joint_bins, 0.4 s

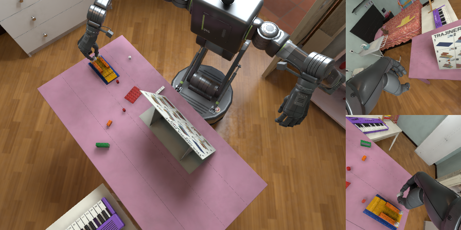R joints 113 82 -103 102 73 -61 36, 503 -461 211, 0 1 -100, 98 -18 0, 5, tips 15 31 124, 16 57 126, 7 44 65, -10 41 58, -21 41 53. L joints 93 80 -38 112 81 -109 39, 390 428 409, 0 -1 -100, -97 -25 0, 26, tips 15 -26 124, 21 -67 126, 4 -67 125, -12 -68 122, -28 -70 109. Torso joints 220. Base. Camera 894 245 1223, -32 -18 -93, -54 84 3

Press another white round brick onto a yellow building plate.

98 133 116 130 96 159 159 0 128 128 128 128 128 128 128 128 128 128 128 128 128 128 128 128 128 128 128 128 128 128 69 128 128 128 128 128 128 128 128 128 128 128 128 128 128 128 128 128 128 128
